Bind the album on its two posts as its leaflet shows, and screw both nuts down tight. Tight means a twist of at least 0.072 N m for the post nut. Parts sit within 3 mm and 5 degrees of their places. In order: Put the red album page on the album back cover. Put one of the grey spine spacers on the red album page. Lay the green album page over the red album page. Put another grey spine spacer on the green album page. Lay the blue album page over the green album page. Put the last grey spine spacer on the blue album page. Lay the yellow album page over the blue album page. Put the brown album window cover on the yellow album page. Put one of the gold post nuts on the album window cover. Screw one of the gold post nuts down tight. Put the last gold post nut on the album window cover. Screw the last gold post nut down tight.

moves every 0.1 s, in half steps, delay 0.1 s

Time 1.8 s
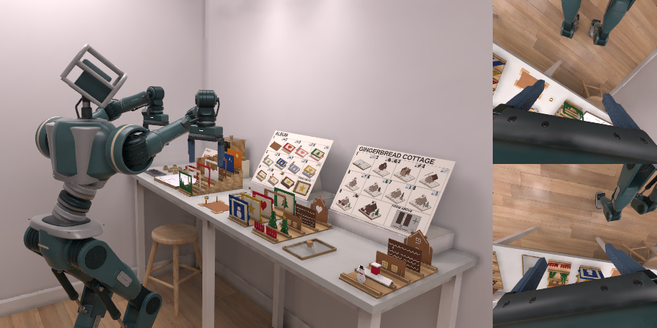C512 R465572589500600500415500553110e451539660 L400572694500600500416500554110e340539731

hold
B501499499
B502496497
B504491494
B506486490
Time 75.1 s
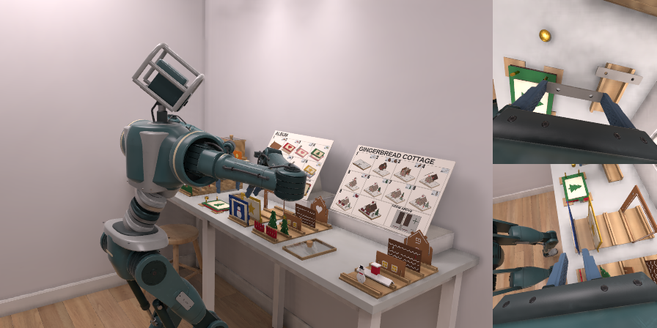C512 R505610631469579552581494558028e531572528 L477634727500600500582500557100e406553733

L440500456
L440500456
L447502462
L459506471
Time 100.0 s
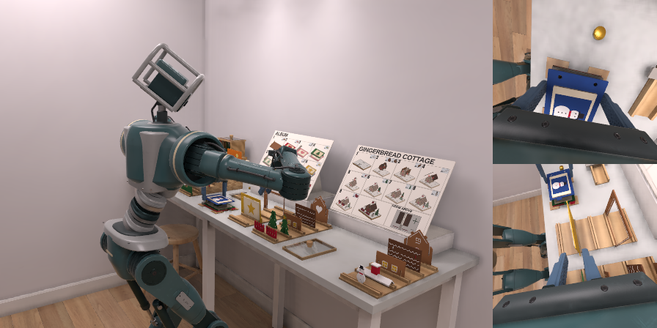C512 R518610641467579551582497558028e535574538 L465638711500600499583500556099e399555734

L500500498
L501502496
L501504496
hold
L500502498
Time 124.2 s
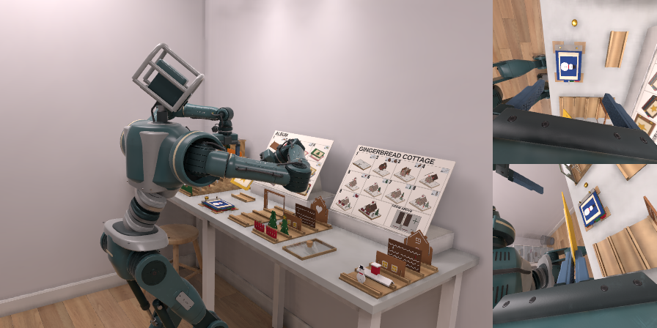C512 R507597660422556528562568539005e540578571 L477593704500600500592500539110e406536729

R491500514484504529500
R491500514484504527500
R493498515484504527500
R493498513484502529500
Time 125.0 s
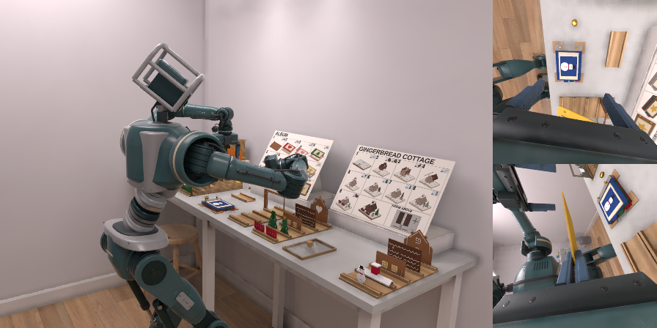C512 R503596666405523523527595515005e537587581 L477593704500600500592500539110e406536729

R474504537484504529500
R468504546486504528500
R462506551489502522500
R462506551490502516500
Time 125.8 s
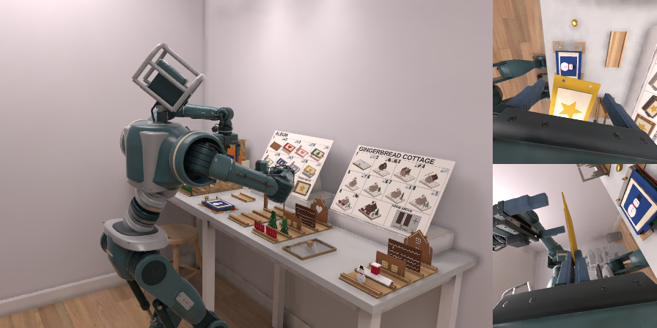C512 R491599684403501524501600500005e529594597 L477593704500600500592500539110e406536729

R492500510
R497500503
hold
hold
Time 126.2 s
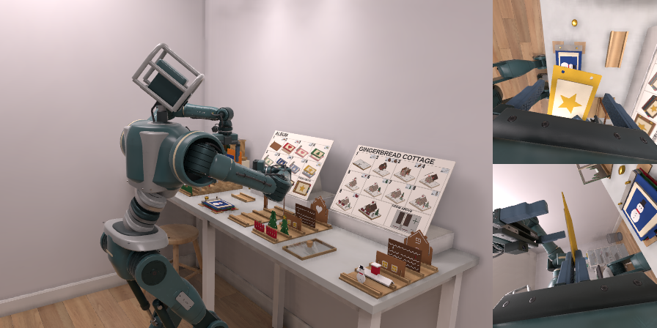C512 R488599687403501524501600500005e527593600 L477593704500600500592500539110e406536729

hold
L500504500
L498508500
L498512500
L500516498
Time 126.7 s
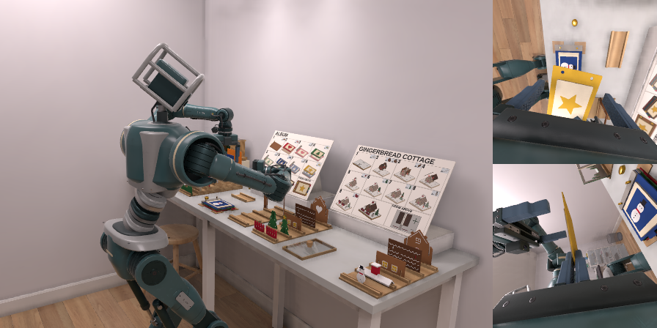C512 R488599687403501524501600500005e527593600 L477594704500600500592500539110e406537729

L500522498
L500524498
L498522500
L498518500
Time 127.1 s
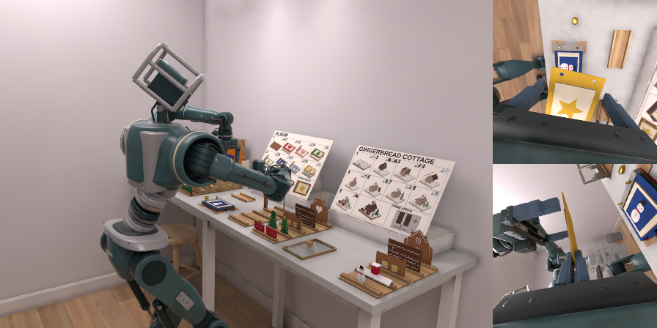C512 R488599687403501524501600500005e527593600 L476599703500600500592500539110e406539730

L500512500
L500508500
L500506500
hold
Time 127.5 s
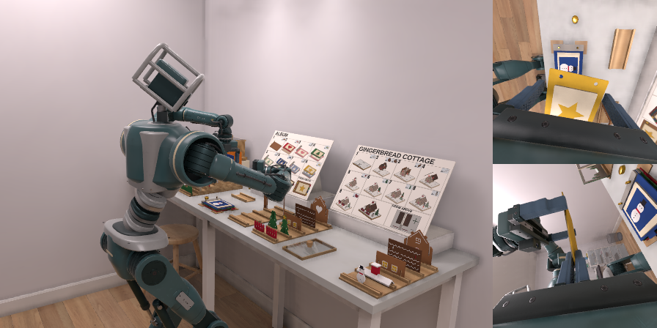C512 R488599687403501524501600500005e527593600 L476601703500600500592500539110e406540730

hold
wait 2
L500498500498500500493
hold
L500500502500500500493
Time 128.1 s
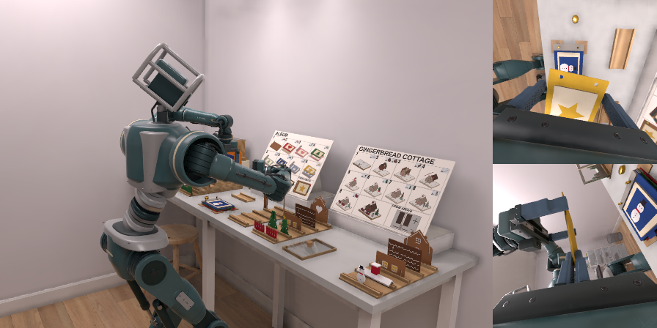C512 R488599687403501524501600500005e527593600 L476601703500600499592500539103e406540730

L500500500502500500493
L500500500
L500500500500500500493
hold
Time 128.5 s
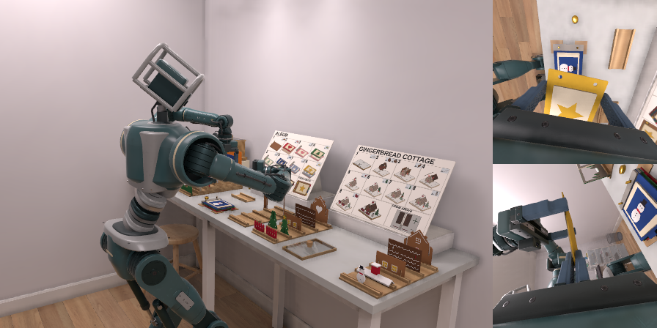C512 R488599687403501523501600500005e527594600 L477601704500600500592500539099e406540730

L500502500500500500493
L500500500500500500504
R502500500500502502500
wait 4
R502500500500500500523
hold
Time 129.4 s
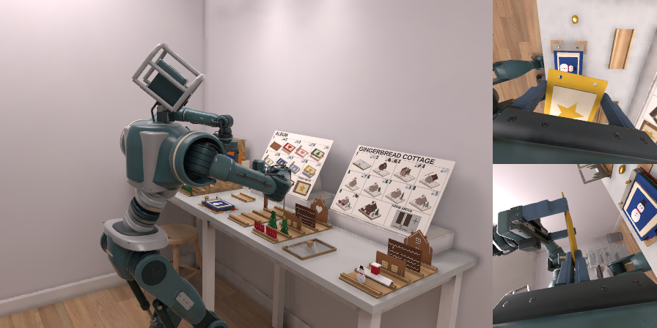C512 R488599687403500524500600500006e527593600 L477601704500600500592500539099e406540730

L500500500
hold
hold
hold
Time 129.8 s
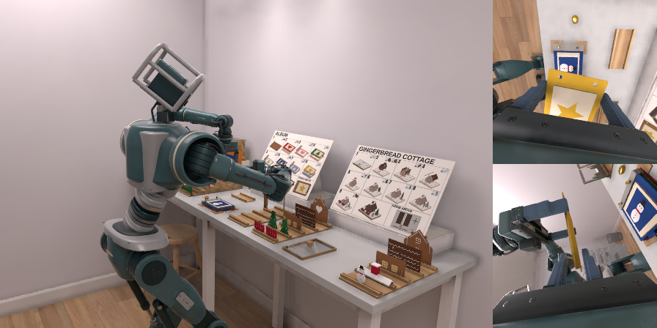C512 R489599687403500524500600500028e527594600 L476601704500600500592500539099e406540730

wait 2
R508500500
R519498498
R528498496
R537498491
R549498490
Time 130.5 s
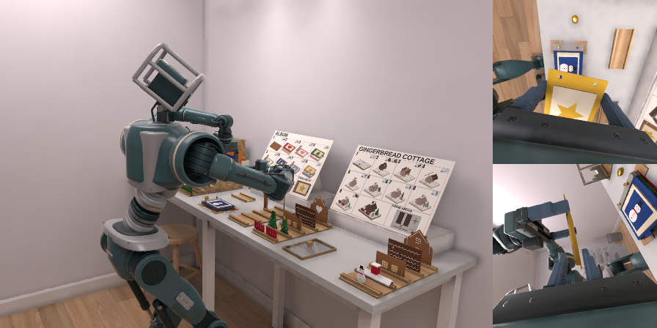C512 R493598686403500524500600500028e528592600 L476601704500600500592500539099e406540730

R558500488
R556500487503500495500
R548502484506500489500 L500502500
R539506482510498482500 L496510501500498500500
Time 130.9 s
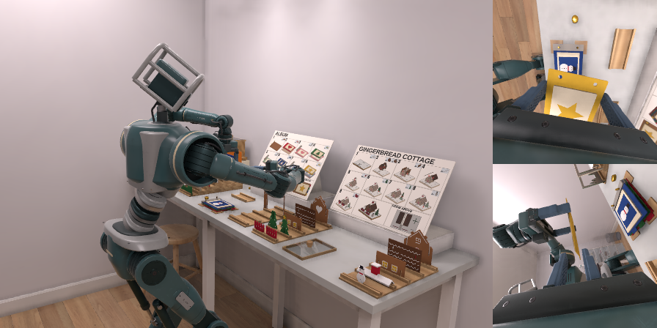C512 R505598683403503524503600502028e529589601 L477601704500600500592500539099e406540730

R529510480514496474500 L491522504500496500500e491502502
R525510481516496473500 L486532509500494500500
R523510480516496471500 L481540512500492500500
R527510481516496471500 L475554513500490502500
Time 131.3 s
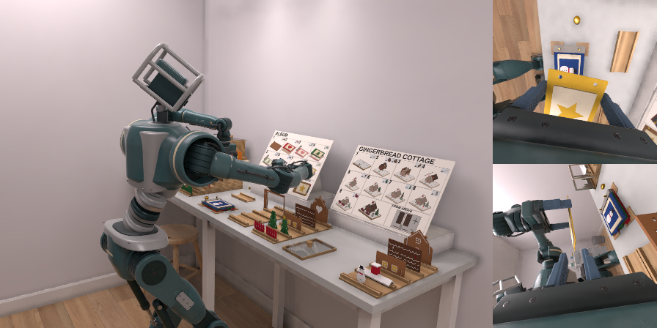C512 R512600679404518523521597513028e532585598 L474607705500600500591500543099e403542731

R528512482516496471500e517474479 L470562514500488502500
R528512484516496471500 L472566515500486500500
R530512484516498471500 L474564515500486500500
R530512482516498471500 L479560512500488500500
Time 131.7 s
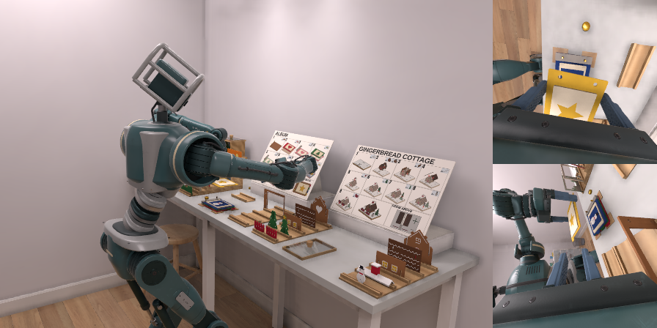C512 R518603675410536524542587525028e535580593 L468620708499600500586501551099e399548733

R530512482516496471500 L480556508500490500500
R528510482515496470500 L486544507500494500500
R528508484515496470500 L492534507500496500500
R528508482516496473500 L497526503e502502500
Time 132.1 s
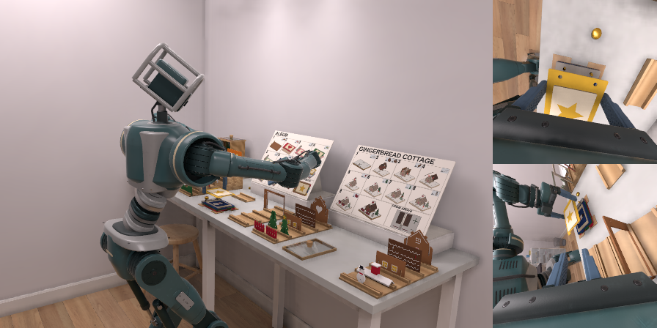C512 R523605672418551526557574535028e537578588 L465630710499600500583501556099e397552734

R530508482516498473500 L498524502
R530506482516498471500 L500520502
R530506484516496471500 L500516502
R530508486516496471500 L500512502
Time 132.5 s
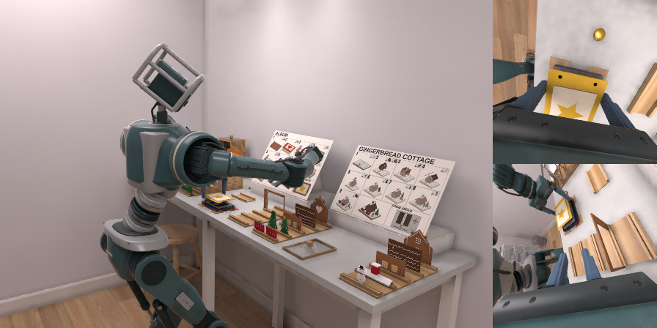C512 R530606667430564532570556544028e539575580 L464636711499600500582501557099e398554734

R530508486516496471500 L500510502
R530508482516496471500
R533508480516498471500
R533508480516498471500
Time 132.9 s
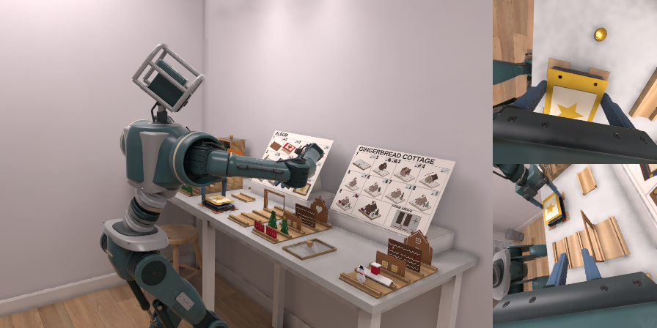C512 R537608663446575539580530553028e541574570 L464638711499600500582501557099e399555734

R532506484516496473500
R527506487513496476500
R521506490510498480500
R516504493509498486500
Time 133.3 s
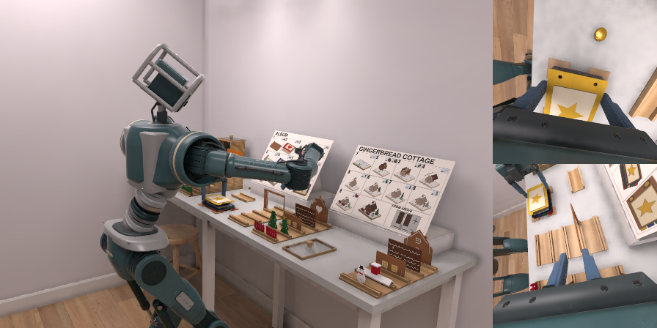C512 R543610660459579546582509556028e541574564 L464638711499600500582501557099e399555734

R513502495506498489500
hold
hold
hold
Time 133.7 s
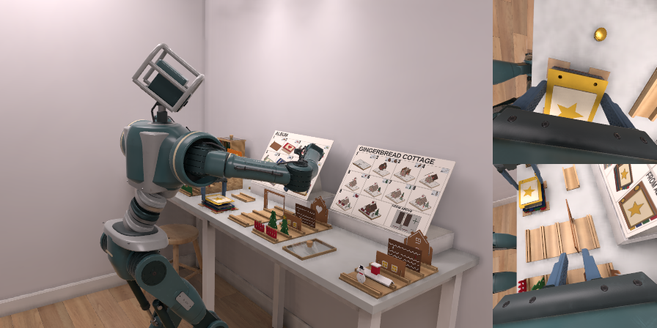C512 R546610659466580549582500558028e541574561 L464638711499600500582501557099e399555734

L500500498
L503502497
L503502497
L501502496
L500504498
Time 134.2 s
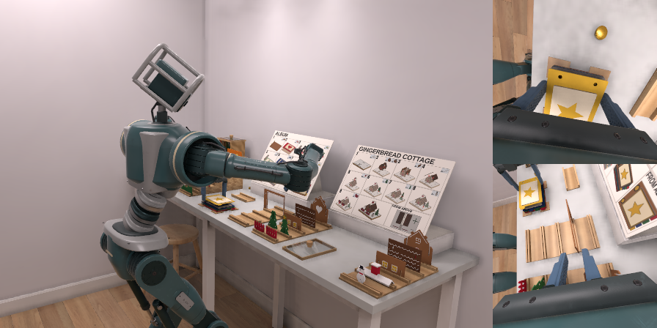C512 R546610659465580549582500558028e541574561 L465638710499600500582501557099e399555734

L502504500
L502504500
L500506500
L498506500
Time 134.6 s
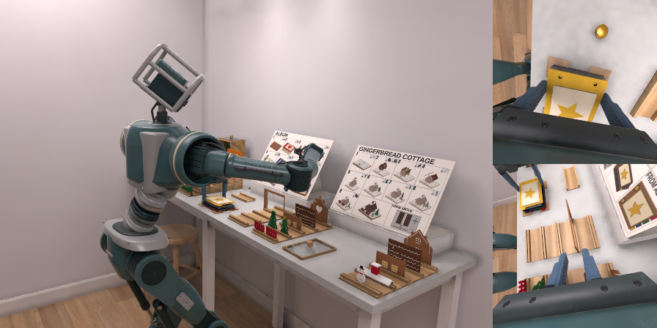C512 R545610659465580549582500558028e541574561 L465639710499600500582501557099e400555734

L498506500
L500504500
L498506500
hold
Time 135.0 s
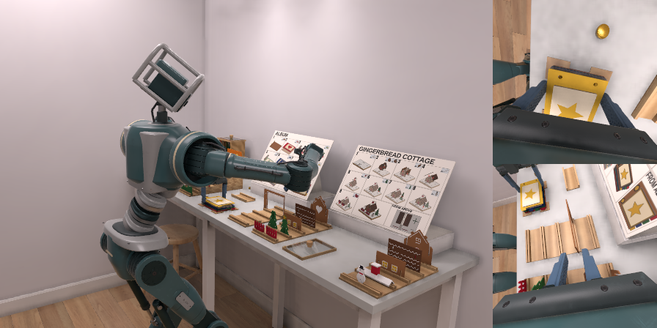C512 R545610659465580549582500558028e541574561 L465640710499600500582501557099e400556734

L498502500
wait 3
L498502500
hold
L500502500
L500502500
L500502500
hold
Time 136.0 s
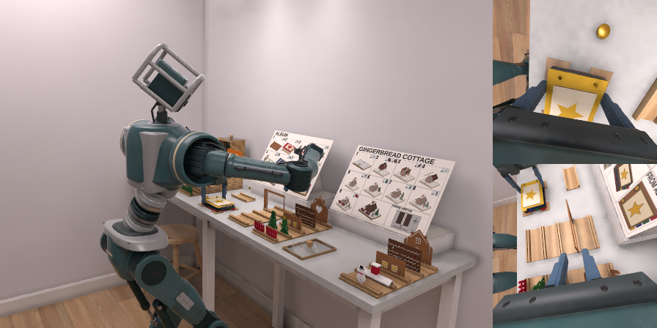C512 R545610659465580549582500558028e541574561 L465641710499600500582501557099e400556734

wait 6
L502502502
hold
hold
L500500500
hold
hold
L500500500500502500514
hold
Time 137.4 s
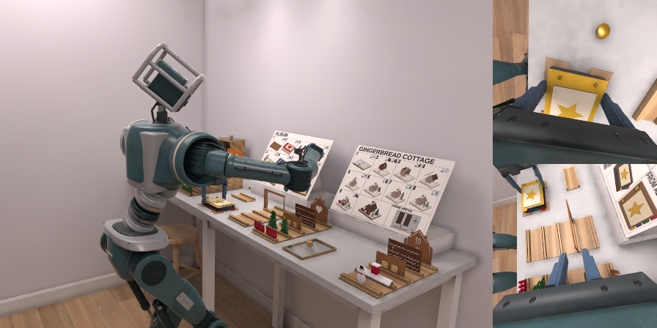C512 R545610659465580549582500558028e541574561 L465641711499600500582501557099e400556734

hold
hold
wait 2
R500504502 L500492500
R497508505 L500486498
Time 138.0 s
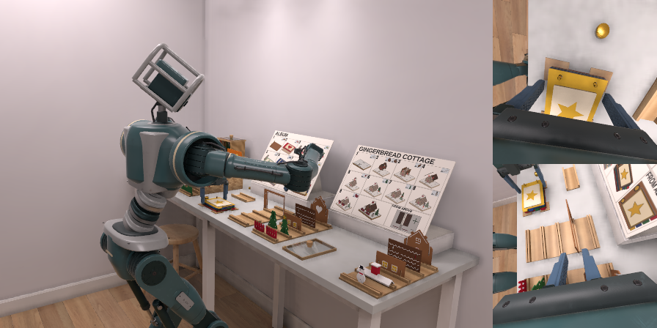C512 R545610659465580549582500558028e541574561 L465641711499600500583501556110e400556734

R494514509 L500478500
R492516510 L500472500
R490520510 L502462498
R489524512 L509452498500502500500
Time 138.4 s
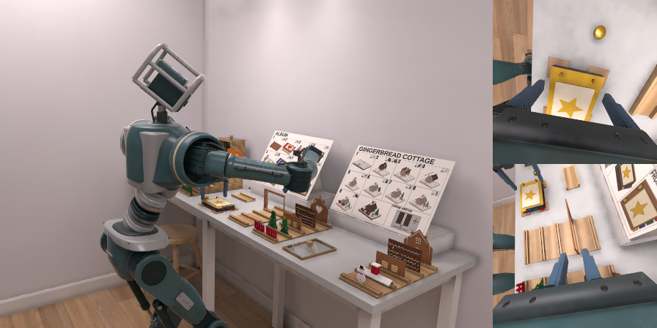C512 R544613661465580549582500558028e541575562 L465636710499600500583501556110e398554734

R489524512 L513440497500506500500
R489522512 L516432493500508500500
R489520512e499502506 L517428489500510500500e508464493
R491522512 L519426488500510500500
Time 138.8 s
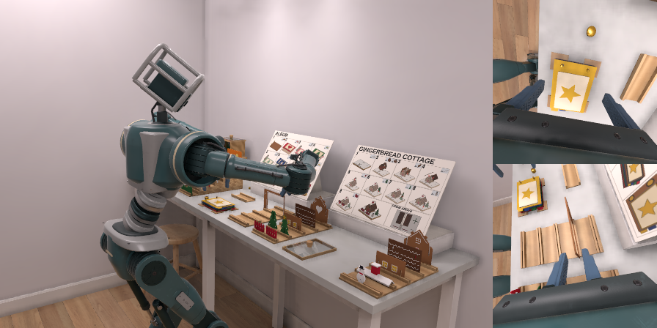C512 R542618664465580549582500558028e540577564 L468622709500600500585500552110e399547733

R491520514 L519430488500510500500
R489522514500502500500 L517434487500510500500
R487520514 L517432487500510500500
R489520514 L519432488500510500500
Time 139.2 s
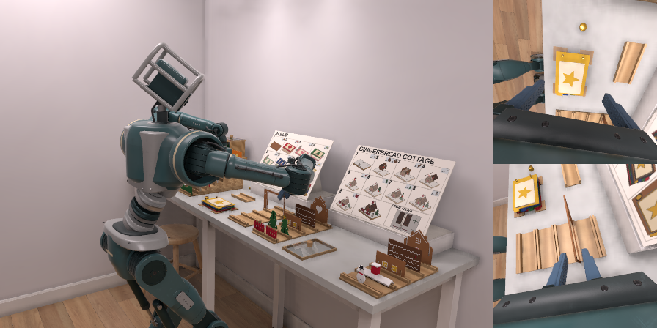C512 R539623667466580550582500557028e540579567 L471607706500600500589500545110e401541731

R491518512 L519440490500508500500
R492518510 L519450490500508500500
R494514507 L516464493
R497510505 L511476496500504500500
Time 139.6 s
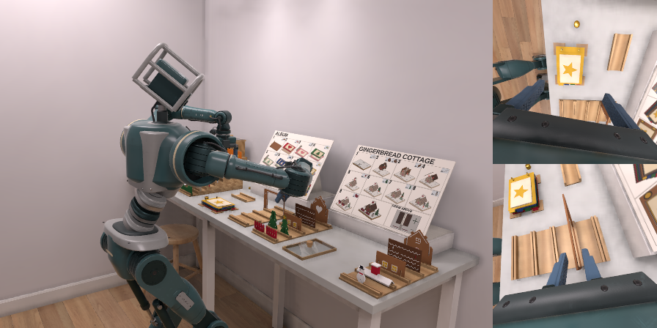C512 R537627669466580550582500557028e540581569 L476594704500600500592500540110e405537729

L504488499
hold
hold
R502500500500500500472
hold
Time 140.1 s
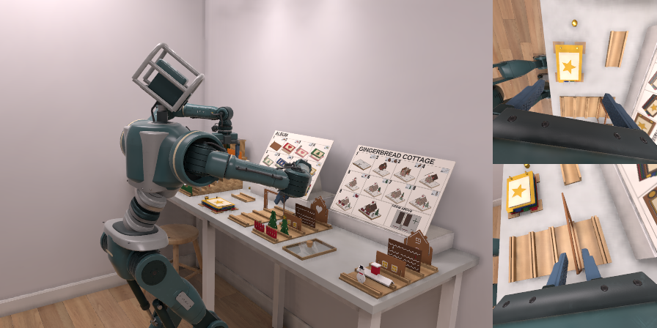C512 R537628670466580550582500557028e540581569 L476592704500600500592500538110e405536729

hold
hold
hold
hold
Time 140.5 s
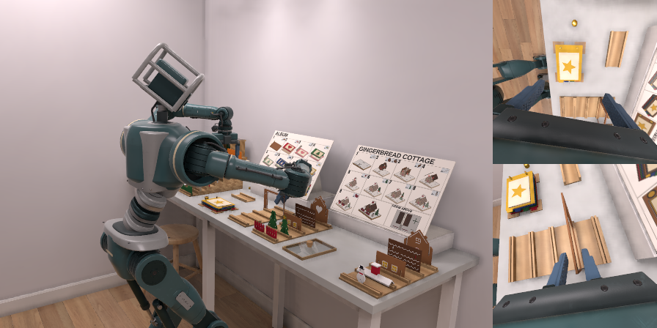C512 R537628670466580550582500557018e540581569 L476592704500600500592500539110e405536729

hold
hold
hold
hold
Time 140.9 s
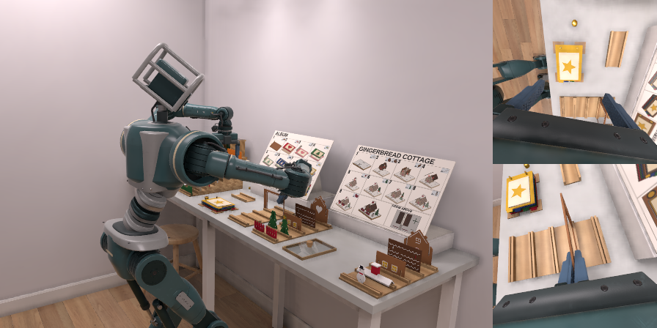C512 R537628670466580550582499557002e540581569 L476592704500600500592500539110e405536729

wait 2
R498494500
R496490499
R498482500
R500476500
R500466500
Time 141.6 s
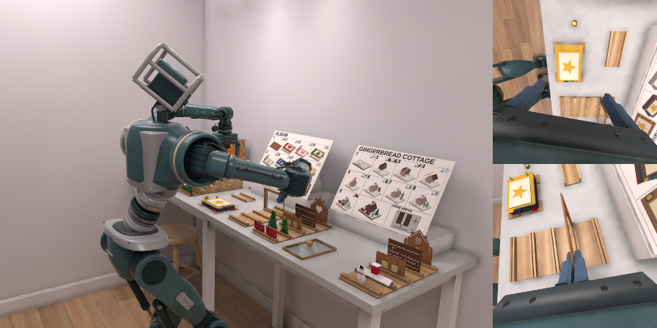C512 R537625670466580550582499557002e540579569 L476592704500600500592500539110e405536729

R500458500500500502500
R502446500499500504500
R502436502497500505500
R501428504496500507500
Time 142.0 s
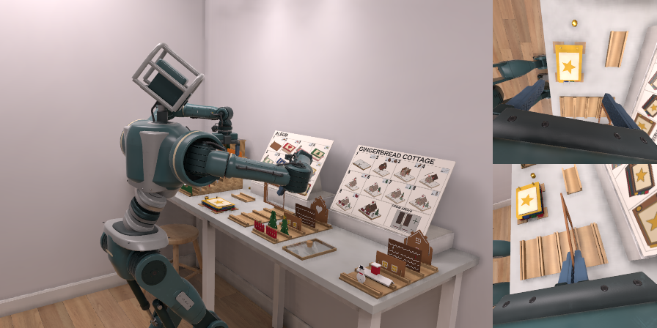C512 R537615670464579549582502557002e541575570 L476592704500600500592500539110e405536729

R499428506496502509500
R497434505494502509500
R493446503491502512500
R485466503490502520500
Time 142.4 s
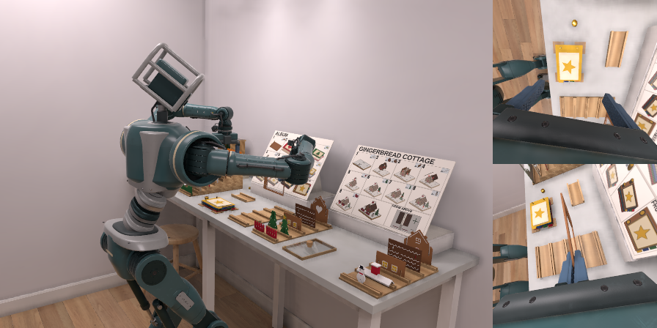C512 R537600671460579546583510556002e541569574 L476592704500600500592500539110e405536729

R479488504486502526500
R475500503484502527500
R473502502484502529500
R473502502484504529500
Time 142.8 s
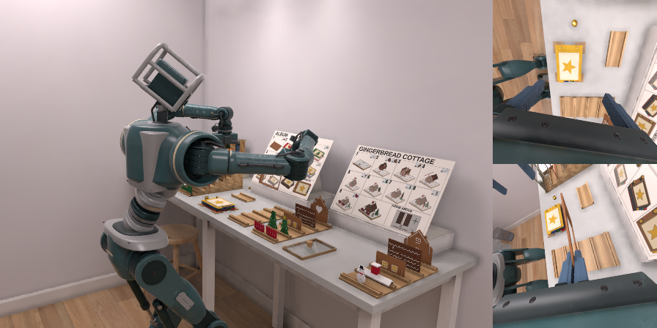C512 R532597672445574539579531552002e540570580 L476592704500600500592500539110e405536729

R473502502484504529500
R473502502484504529500
R473500500484504529500
R473498500484502529500
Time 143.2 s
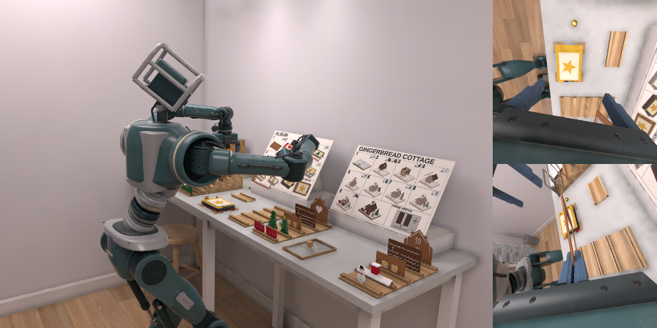C512 R526597672431565532571554544002e539572585 L476592704500600500592500539110e405536729

R475498503485502530500
R475500503484504529500
R475500503484504529500
R475500503484504529500e495512515
